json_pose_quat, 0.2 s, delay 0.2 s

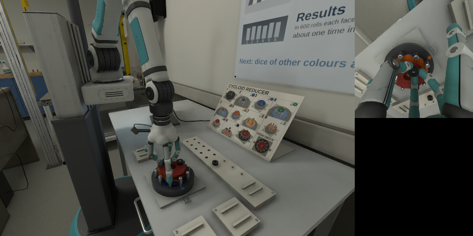R 242 -357 83, 0 0 -100, 97 25 0, 18, tips 0 -16 145, 97 -32 141, 11 13 146, -10 16 146, -99 -33 140. Base. Camera 162 -835 436, 25 90 -37, 96 -28 -3
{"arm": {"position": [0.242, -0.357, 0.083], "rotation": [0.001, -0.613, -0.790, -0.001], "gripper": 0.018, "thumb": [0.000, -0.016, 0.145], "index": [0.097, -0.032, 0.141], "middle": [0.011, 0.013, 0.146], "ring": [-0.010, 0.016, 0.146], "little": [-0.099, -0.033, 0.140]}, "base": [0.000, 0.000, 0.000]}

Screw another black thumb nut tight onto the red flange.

{"arm": {"position": [0.243, -0.359, 0.083], "rotation": [0.000, -0.879, -0.476, 0.000], "gripper": 0.004, "thumb": [0.000, 0.003, 0.134], "index": [0.092, -0.029, 0.145], "middle": [-0.004, -0.002, 0.134], "ring": [0.000, -0.003, 0.134], "little": [-0.096, -0.031, 0.142]}}
